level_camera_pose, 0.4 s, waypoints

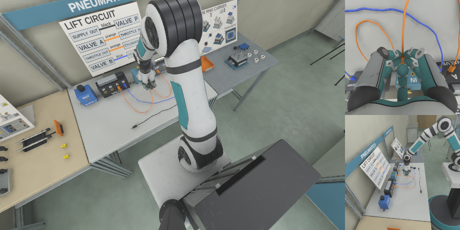R -153 684 599, -5 99 12, -83 -11 54, 18, tips 0 -19 147, 18 -5 146, 8 8 145, 13 -17 93, -9 -5 145. Base. Camera 773, 0 87 49, 100 0 0
R462671400495599512417489554018t500500500i500500500m500500500r500500500l500500500 B500500500

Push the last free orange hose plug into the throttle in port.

R451677409493599511409489539004i500500501m492492494l510505494
